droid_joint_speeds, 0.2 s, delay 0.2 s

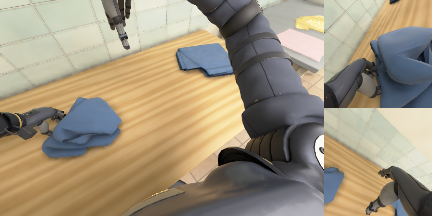R joints 99 29 -59 107 -110 112 -112, 500 -91 1106, 0 0 -100, 100 0 0, 96, tips 15 -12 123, 21 106 124, 4 106 125, -13 107 122, -28 104 102. L joints -53 129 28 117 71 -19 38, 502 222 817, 0 0 -100, -81 59 0, 33, tips 15 -23 124, 21 -71 126, 4 -71 125, -12 -71 122, -28 -73 109. Torso joints 580. Base. Head -26 54. Camera 115 -32 1281, 52 -25 -81, -44 -90 0

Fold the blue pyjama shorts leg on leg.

[0.00, 0.00, 0.00, 0.00, 0.00, 0.00, 0.00, 0.00, 0.000, 0.000, 0.000, 0.000, 0.000, 0.000, 0.000, 0.000, 0.000, 0.000, 0.000, 0.000, 0.000, 0.000, 0.000, 0.00, 0.01, 0.00, -0.01, 0.01, 0.00, 0.00, 0.90, -0.001, -0.007, 0.001, 0.000, 0.022, 0.000, 0.000, 0.013, 0.000, 0.000, 0.019, 0.000, -0.001, 0.019, 0.000, 0.000, 0.000, 0.000, 0.00, 0.00, 0.00]
